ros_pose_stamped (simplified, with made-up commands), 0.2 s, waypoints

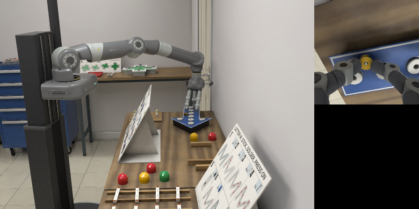R 669 454 72, -1 -3 -100, -15 -99 3, 14, tips 0 -20 175, 30 117 164, 0 17 176, -30 114 165. Base. Camera 873 -1678 700, -20 94 -28, 98 20 -3
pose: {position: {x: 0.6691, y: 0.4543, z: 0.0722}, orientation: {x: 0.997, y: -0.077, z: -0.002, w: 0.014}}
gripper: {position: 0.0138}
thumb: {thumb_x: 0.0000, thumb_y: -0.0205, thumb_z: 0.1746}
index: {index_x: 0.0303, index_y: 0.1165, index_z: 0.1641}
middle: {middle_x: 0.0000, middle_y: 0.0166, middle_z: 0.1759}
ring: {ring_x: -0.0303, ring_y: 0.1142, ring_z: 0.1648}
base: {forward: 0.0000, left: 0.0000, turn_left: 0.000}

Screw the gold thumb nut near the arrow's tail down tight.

pose: {position: {x: 0.6698, y: 0.4532, z: 0.0571}, orientation: {x: 0.969, y: -0.244, z: -0.005, w: 0.018}}
gripper: {position: 0.0000}
thumb: {thumb_x: 0.0000, thumb_y: -0.0189, thumb_z: 0.1745}
index: {index_x: 0.0303, index_y: 0.1196, index_z: 0.1620}
middle: {middle_x: 0.0000, middle_y: 0.0125, middle_z: 0.1755}
ring: {ring_x: -0.0303, ring_y: 0.1152, ring_z: 0.1647}
